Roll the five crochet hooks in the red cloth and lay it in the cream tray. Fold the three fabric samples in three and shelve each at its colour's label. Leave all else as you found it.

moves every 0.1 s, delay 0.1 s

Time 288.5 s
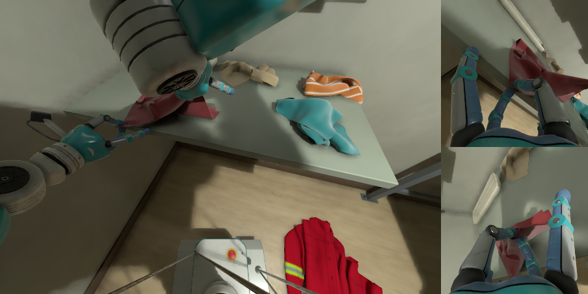C551 R484539330499559581475578443000t500496619i583500619m500507621r417500619e550477297 L433565321526528593507404527000t500507620i576500622m500495619r424500622e422538200 E500552

L497490502499500501500
L495485504498500501500
L493482506497500501500
L493481507496500501500
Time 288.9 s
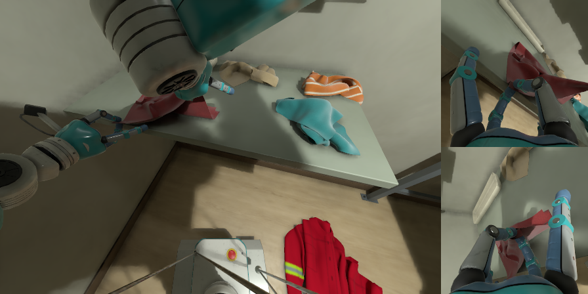C551 R484539330499559581475578443000t500496619i583500619m500507621r417500619e550477297 L431561322526529592507404528000t500507620i575500622m500495619r424500622e424539201 E500552

L494481508496500501500
L494482510496500501500
L494484511496501502500
L495484512496502502500
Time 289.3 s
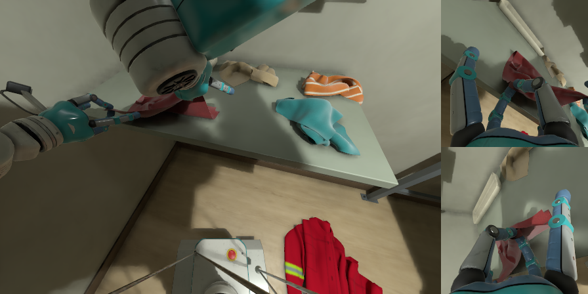C551 R484539330499559581475578443000t500496619i583500619m500507621r417500619e550477297 L428554326525535590509406534000t500507620i575500622m500495619r424500622e428540207 E500552

L495484513496502502500
L495485514496502502500
L497486515497503502500
L498486515497503503500
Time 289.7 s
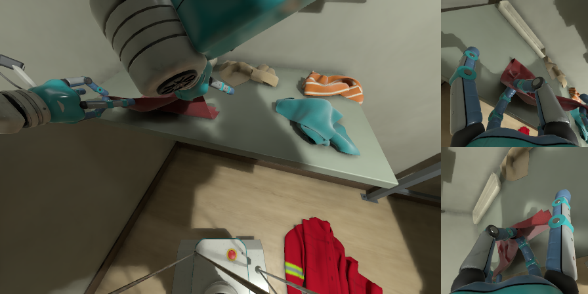C551 R484539330499559581475578443000t500496619i583500619m500507621r417500619e550477297 L426548332527541587513409539000t500507620i575500622m500495619r424500622e425541216 E500552

L498487515497503503500
L499488517496503503500
L501489517497503503500
L502489517497503503500e490495523
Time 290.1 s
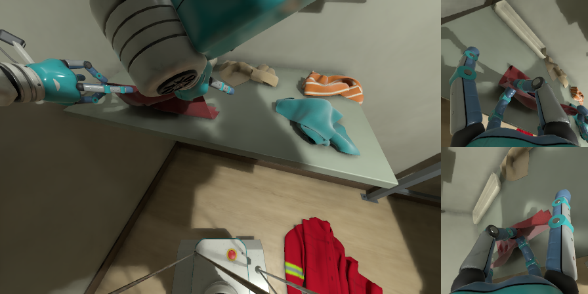C551 R484539330499559581475578443000t500496619i583500619m500507621r417500619e550477297 L426543339529547583518412543000t500507620i575500622m500495619r424500622e421540226 E500552

L502490517497503504500e490495523
R500499500 L503491517498503504500e493495523
R500499501 L504493518498502503500e496494523
R501498501 L504493519498502503500
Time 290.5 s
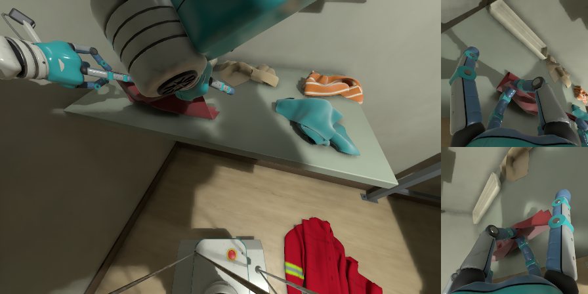C551 R484539331499559581475578443000t500496619i583500619m500507621r417500619e550477297 L427540347530552580525415546000t500507620i575500622m500495619r424500622e418538236 E500552

R501498501 L504494519498502503500
R501498502 L505495519498502502500
R502498504 L506497519497501501500
R504500508499500499500 L506500517497501501500
